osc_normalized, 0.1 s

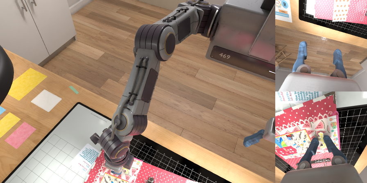R 516 -236 777, 0 0 -100, -99 -15 0, 13. L 357 89 975, 0 0 -100, 0 -100 0, 72. Base. Camera 673 -77 1434, -54 -31 -78, -51 86 0

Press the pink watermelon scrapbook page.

[0.000, -0.001, -0.002, 0.000, 0.000, 0.000, 0.69, 0.000, 0.000, 0.000, 0.000, 0.000, 0.000, -1.00, 0.000, 0.000, 0.000]
